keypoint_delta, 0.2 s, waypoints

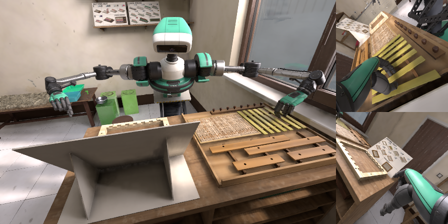R -511 364 660, 33 88 -36, 60 -48 -64, 72, tips 15 -12 123, 15 105 124, 6 44 74, -10 40 66, -21 39 60. L 594 438 699, 0 100 0, 98 0 18, 24, tips 15 -27 124, 23 -66 125, 6 -66 126, -10 -40 66, -22 -39 60. Base. Camera 476, -2 49 87, 100 4 0

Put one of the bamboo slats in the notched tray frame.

R500500500503498497497502503t500500500i500500500m500500500r500500500l501500500 L499503499504501501495501500t500500500i500500500m501499500r500500500l500500500 B500500500
